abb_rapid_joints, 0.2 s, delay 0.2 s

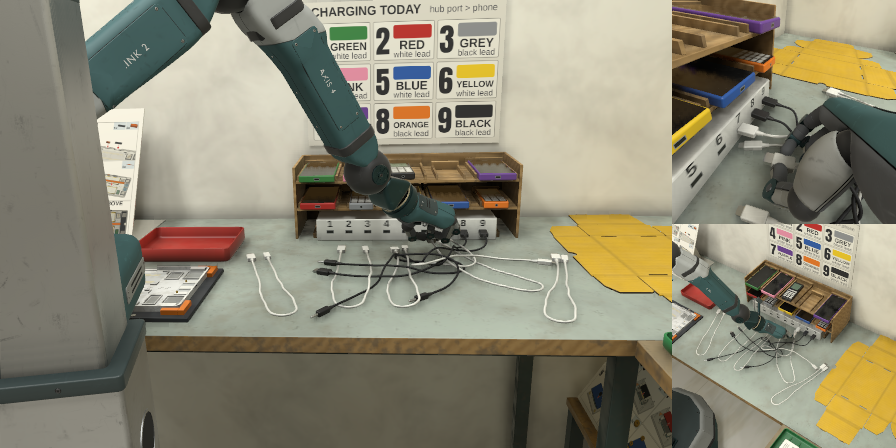R joints 67 44 105 -17 49, 344 -582 840, 55 -13 -83, -24 -97 0, 4, tips 18 33 106, 19 60 108, 6 45 63. Torso joints 585. Base. Camera -616 -263 1178, 95 -14 -29, -15 -99 -3
MoveAbsJ [67.0,44.0,104.7,-17.3,48.7], vmax, fine, tool0;
g_MoveTo 4.3;
Set_thumb [18.4,32.8,106.2];
Set_index [18.9,59.7,107.8];
Set_middle [6.4,44.6,63.1];
Set_torso [585.1];
Set_base [0.0,0.0,0.0];

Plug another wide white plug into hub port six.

MoveAbsJ [67.1,43.9,104.7,-17.3,48.6], vmax, fine, tool0;
g_MoveTo 0.0;
Set_thumb [18.2,41.1,101.9];
Set_index [19.7,50.4,103.1];
Set_middle [6.4,44.6,63.0];
Set_base [37.7,0.0,0.0];
